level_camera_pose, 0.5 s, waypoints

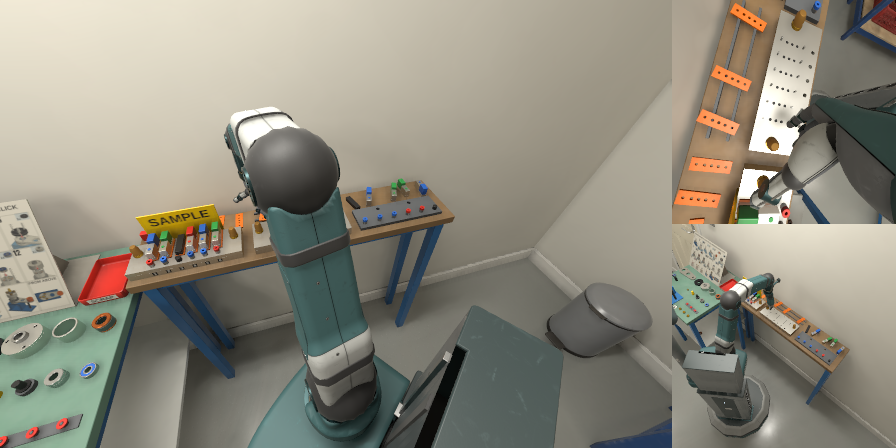R -234 491 562, -59 80 13, 78 60 -17, 72, tips 15 -12 123, 15 106 123, 6 45 76. Base. Head -53 44. Camera 600, 0 69 72, 100 0 0
R442623390441580513578560483072t500500500i500500500m500500500 B500500500 E500500

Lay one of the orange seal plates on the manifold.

R441620391440579512578561489058t501511502i500488502m500499498
